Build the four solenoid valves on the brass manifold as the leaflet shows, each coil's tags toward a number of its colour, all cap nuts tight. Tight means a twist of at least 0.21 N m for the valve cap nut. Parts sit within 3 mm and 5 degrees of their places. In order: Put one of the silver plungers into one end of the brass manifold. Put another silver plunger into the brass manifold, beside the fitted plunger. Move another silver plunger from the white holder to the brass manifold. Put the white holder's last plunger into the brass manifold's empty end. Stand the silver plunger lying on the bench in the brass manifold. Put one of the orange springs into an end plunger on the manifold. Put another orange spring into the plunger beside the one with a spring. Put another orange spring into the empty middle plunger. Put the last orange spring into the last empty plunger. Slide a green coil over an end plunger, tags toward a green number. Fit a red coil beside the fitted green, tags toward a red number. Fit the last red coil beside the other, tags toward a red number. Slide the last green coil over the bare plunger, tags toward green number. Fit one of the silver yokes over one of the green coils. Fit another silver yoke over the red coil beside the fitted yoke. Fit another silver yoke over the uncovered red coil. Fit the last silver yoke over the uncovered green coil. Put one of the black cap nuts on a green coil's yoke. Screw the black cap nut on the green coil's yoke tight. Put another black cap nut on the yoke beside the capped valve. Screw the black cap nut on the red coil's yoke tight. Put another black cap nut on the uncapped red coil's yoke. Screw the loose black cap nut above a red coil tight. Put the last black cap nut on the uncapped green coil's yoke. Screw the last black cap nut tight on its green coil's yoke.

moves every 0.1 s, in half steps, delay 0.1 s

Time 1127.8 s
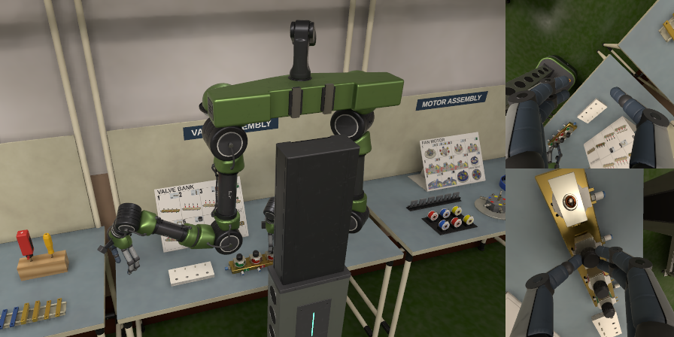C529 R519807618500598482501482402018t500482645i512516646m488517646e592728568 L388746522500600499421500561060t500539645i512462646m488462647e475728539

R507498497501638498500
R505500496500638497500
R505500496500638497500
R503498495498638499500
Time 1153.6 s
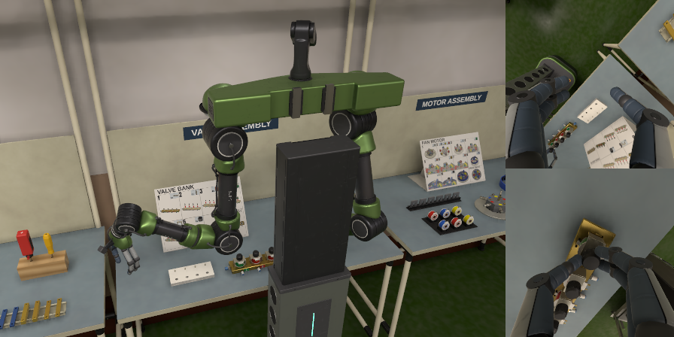C529 R536807624501600498575498434017t500482645i512516645m488518646e601723550 L388746522500600500421500561060t500539645i512462646m488462647e475728539

hold
hold
R501496498498478496500t500511496i500492497m500490497
R500496497496450492500t500501500i500499500m500499500
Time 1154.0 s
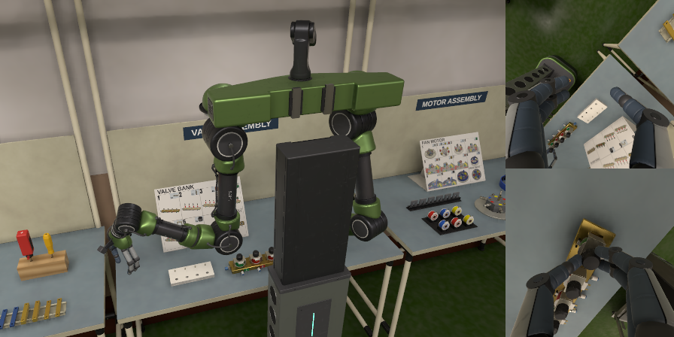C529 R536807624501600498575498434017t500482645i512516645m488518646e601723550 L388746522500600500421500561060t500539645i512462646m488462647e475728539

R500496497495418489500t500499500i500501500m500501500
R501494496495396489500t500498500i500503500m500503500
R499496494498380489500t500497500i500504500m500504500
R499498494498370489500t500496499i500506500m500506500
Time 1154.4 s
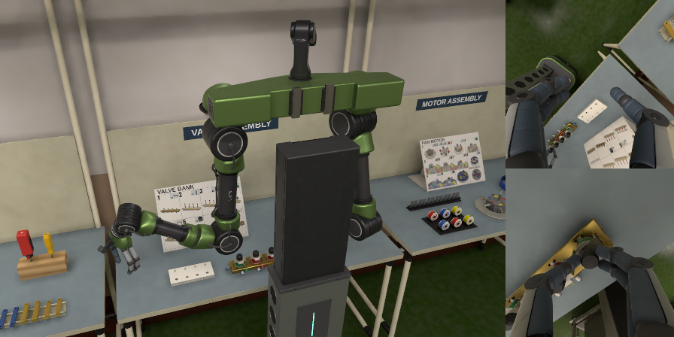C529 R537806624509600498597491478024t500478646i512518646m488520646e597725552 L388746522500600500421500561060t500539645i512462646m488462647e475728539

R499498494501366488500t500495499i500506500
R501500496503364490500t500496500i500505501
R501500498503364492500t500498500
R503500500502364497500
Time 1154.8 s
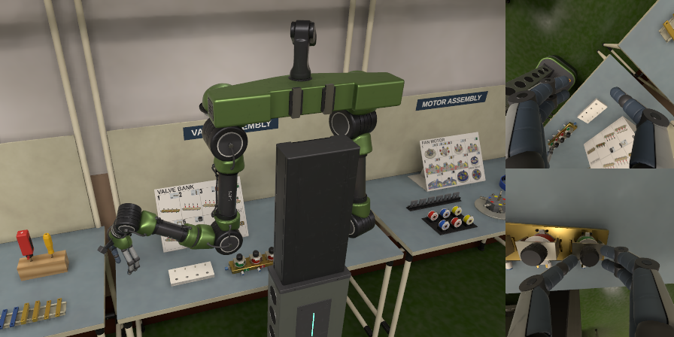C529 R537806623513599510581483556034t500473645i512524646m488525646e593726558 L388746522500600500421500561060t500539645i512462646m488462647e475728539

R503500500498366499500
R503500500498366499500
R506500499498366499500
R506500499500366500500
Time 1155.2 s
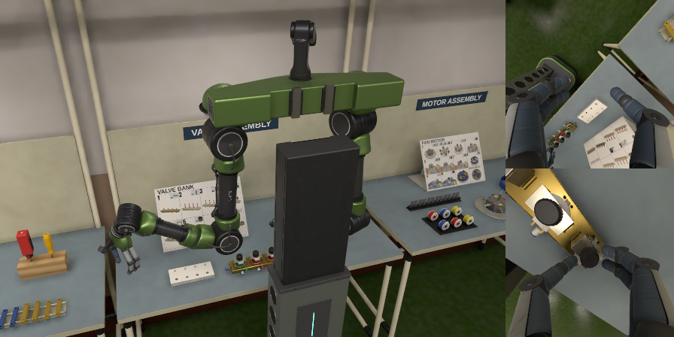C529 R537806623502598518513482598035t500473645i512525647m488525646e590727564 L388746522500600500421500561060t500539645i512462646m488462647e475728539

R506500499498366499500
R506500499500366497500
R504498501501366498500
R502498501500364500500
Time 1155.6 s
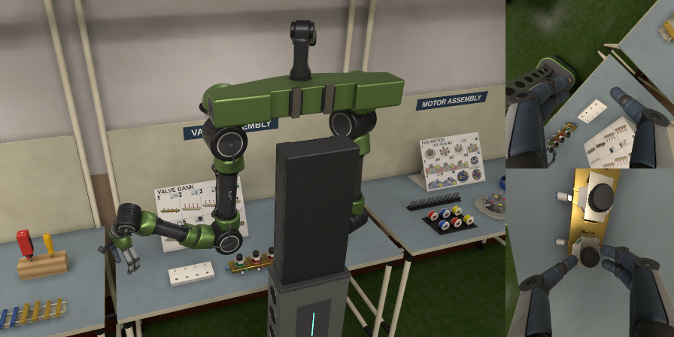C529 R537806623489598514437482576035t500473645i512525647m488525646e588728566 L388746522500600500421500561060t500539645i512462646m488462647e475728539

R502498501500364500500
R502500501501364498500
R504500501501366498500
R504500501501366498500
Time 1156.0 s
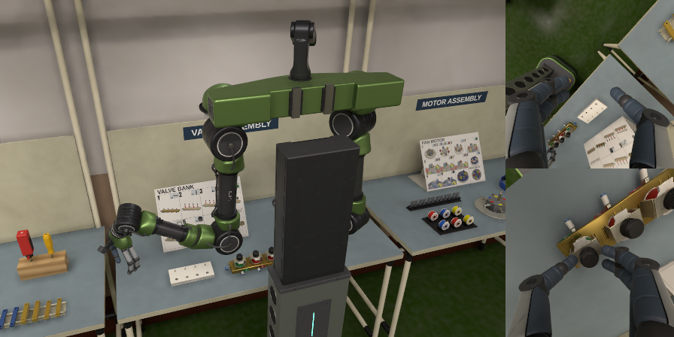C529 R537806623482598501402482504035t500473645i512525647m488525646e590728566 L388746522500600500421500561060t500539645i512462646m488462647e475728539

R502498501501366498500
R500498503501364498500
R499500502501364498500
R499500502502366501500
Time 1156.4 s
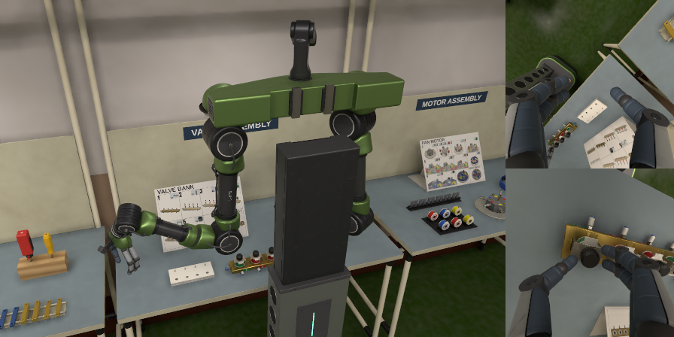C529 R537806624488598487431482430035t500473645i512525647m488525646e594727563 L388746522500600500421500561060t500539645i512462646m488462647e475728539

R499498502502366501500
R500498500502366501500
R498500499502368501500
R500504497502374501500
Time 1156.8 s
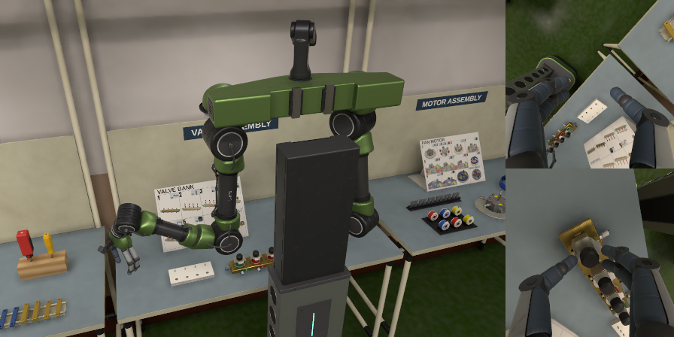C529 R537806624501598482505482402035t500473645i512525647m488525646e597726560 L388746522500600500421500561060t500539645i512462646m488462647e475728539

R500504500503402502500
R500502503503444502500
hold
hold
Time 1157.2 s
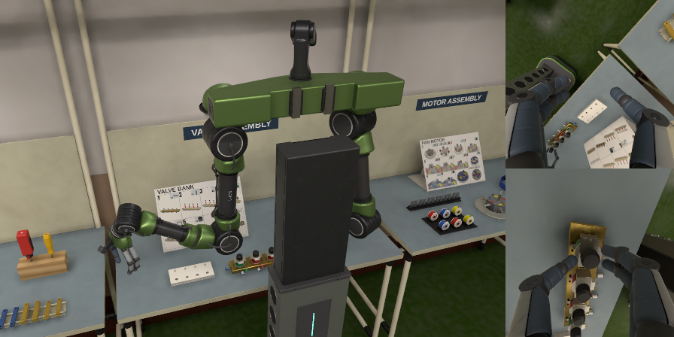C529 R536807624510599486554483418035t500473645i512525647m488525646e598725557 L388746522500600500421500561060t500539645i512462646m488462647e475728539

hold
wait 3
R504500498
hold
hold
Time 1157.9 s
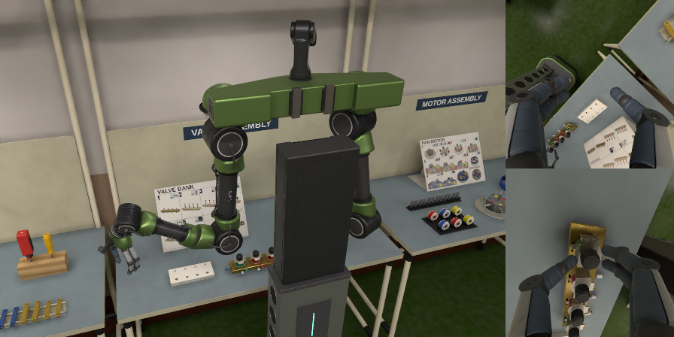C529 R537807624509599486555483418035t500473645i512525647m488525646e598725557 L388746522500600500421500561060t500539645i512462646m488462647e475728539

hold
Rt500504500i500495500m500496500
hold
Ri500495500m500496501
Rt500504501i500495500m500496501
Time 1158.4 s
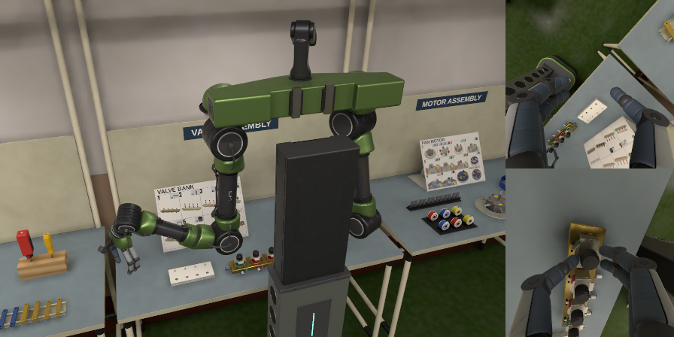C529 R537807624509599486555483418028t500476645i512521647m488522646e598725556 L388746522500600500421500561060t500539645i512462646m488462647e475728539

Rt500504500i500495500m500495500
Rt500499500i500495500m500494500
Rt500499500i500495500m500494500
Rt500502499i500499499m500498499
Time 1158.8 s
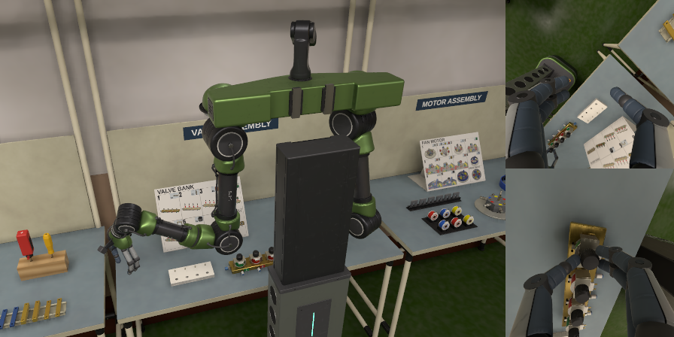C529 R537807624509599486555483418023t500477646i512517647m488518647e598725556 L388746522500600500421500561060t500539645i512462646m488462647e475728539

Rt500509498i500497498m500496498
Rt500514496i500493497m500493497
R500500500500504500500t500515495i500491497m500491496
R501500498498522499500t500513495m500490496
R503498500498548499500i500491497
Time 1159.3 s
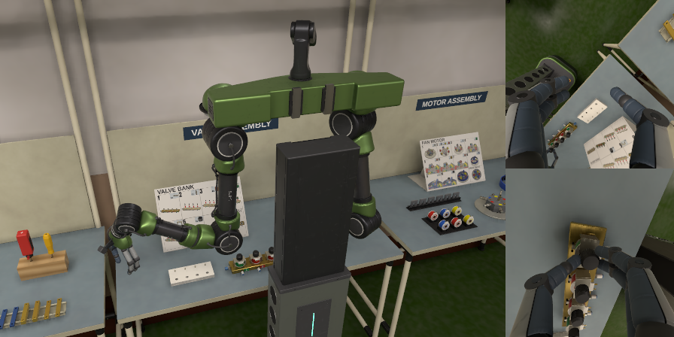C529 R537807624509599486554483418019t500480645i512516646m488517647e598725557 L388746522500600500421500561060t500539645i512462646m488462647e475728539

R504498498499582502500t500512496
R504498498500608500500
R504498498500624500500
R504498498500632500500
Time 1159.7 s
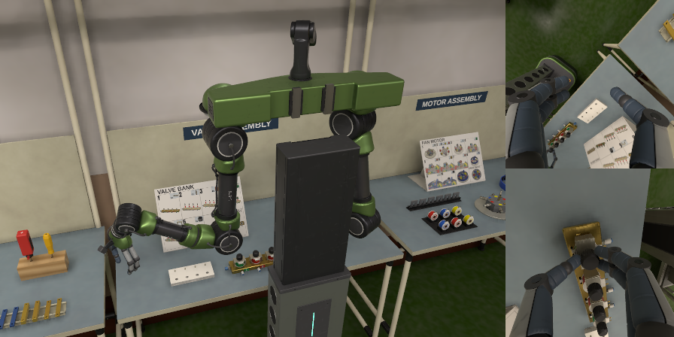C529 R537807624502598483516482403019t500480645i512515646m488517646e598726558 L388746522500600500421500561060t500539645i512462646m488462647e475728539

R504498498501634498500
R504498498501636498500
R502498497500636497500
R501496498498636499500
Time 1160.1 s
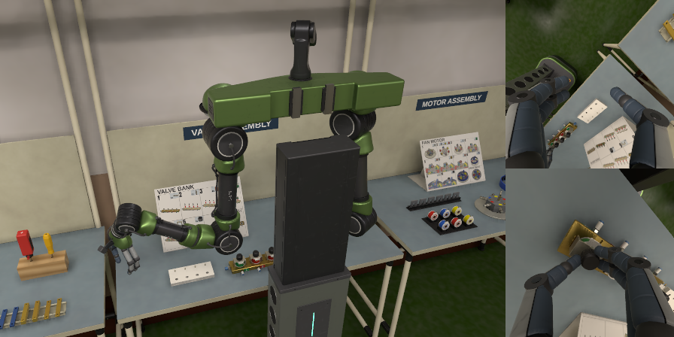C529 R537807623487598488432482428019t500480645i512515646m488517646e594727563 L388746522500600500421500561060t500539645i512462646m488462647e475728539

R501496498498636499500
R502498497498636499500
R501498498498634499500
R501498498498634499500
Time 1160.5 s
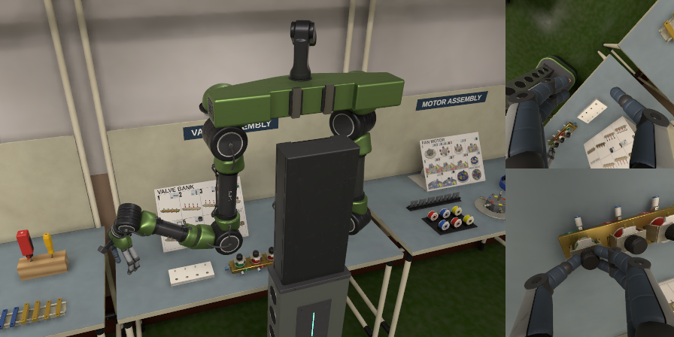C529 R537807623482598499402482492019t500480645i512515646m488517646e591727565 L388746522500600500421500561060t500539645i512462646m488462647e475728539

R500498497499634502500
R500498497499636502500
R500496497499636502500
R500496497497636500500
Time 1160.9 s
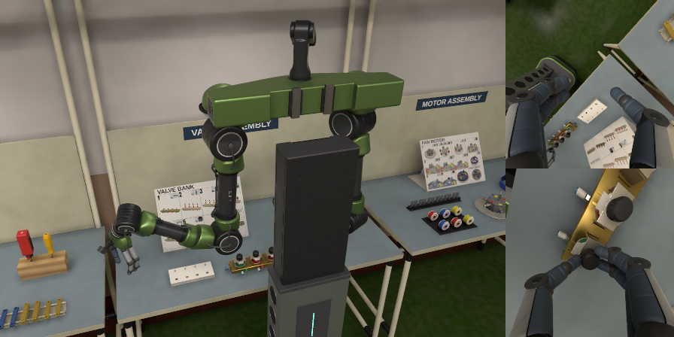C529 R537807623487598513427482567019t500480645i512515646m488517646e589728567 L388746522500600500421500561060t500539645i512462646m488462647e475728539

R498498499499636502500
R498498499499636502500
R500498500499636502500
R500498500500636503500
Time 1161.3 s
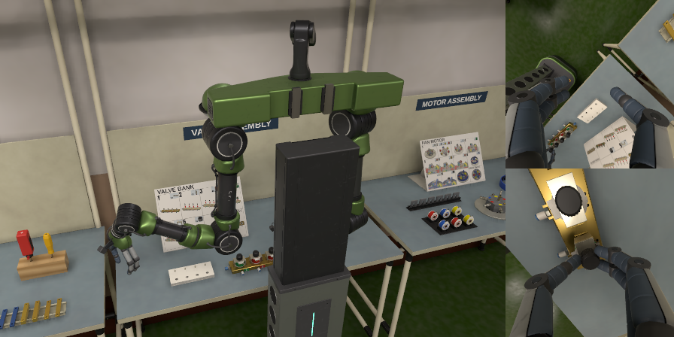C529 R536807623501598518500482598019t500480645i512515646m488517646e589728565 L388746522500600500421500561060t500539645i512462646m488462647e475728539

R500498500500636503500
R500498500500636503500
R502498501500636503500
R502496501502638501500
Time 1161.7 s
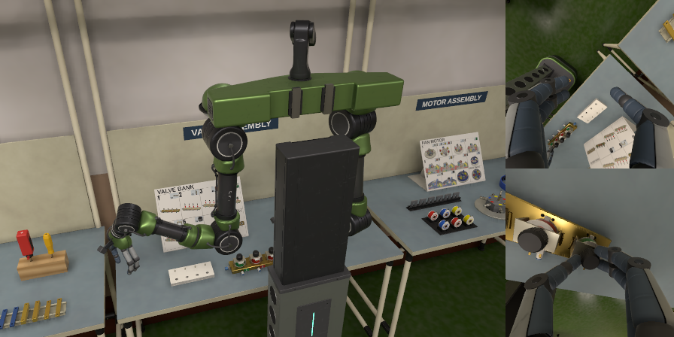C529 R536807623514598511573482567019t500480645i512515646m488517646e591727561 L388746522500600500421500561060t500539645i512462646m488462647e475728539

R502496501502638501500
R502498501502636501500
R503498500503632502500
R503498500503624502500
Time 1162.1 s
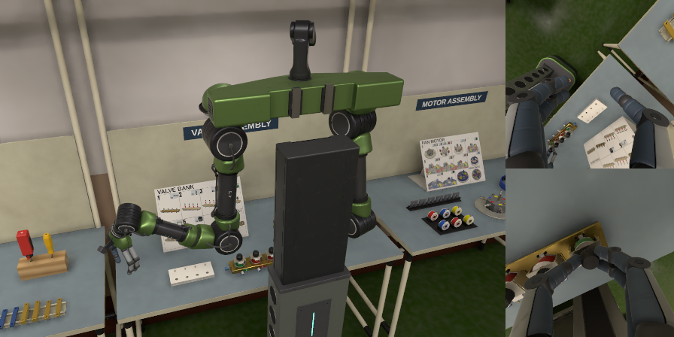C529 R536807624518598497598481490019t500480645i512515646m488517646e594726558 L388746522500600500421500561060t500539645i512462646m488462647e475728539

R503498500503590502500
R501498498503548502500
hold
hold
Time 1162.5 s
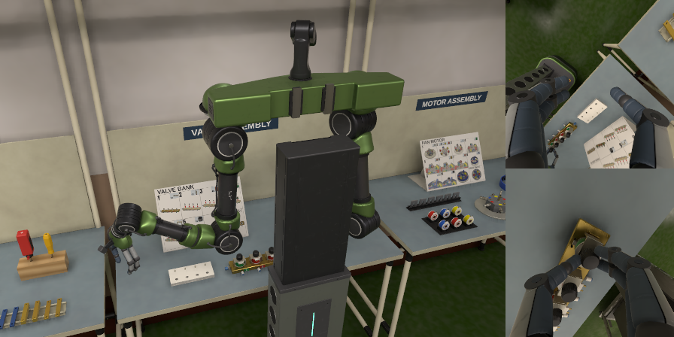C529 R536807624513598488576483438019t500480645i512515646m488517646e597725556 L388746522500600500421500561060t500539645i512462646m488462647e475728539

hold
R500496497500474500500t500510496i500492497m500492497
R501494496500446500500t500504499i500497499m500496499
R499494494500414500500t500499500i500501500m500501500
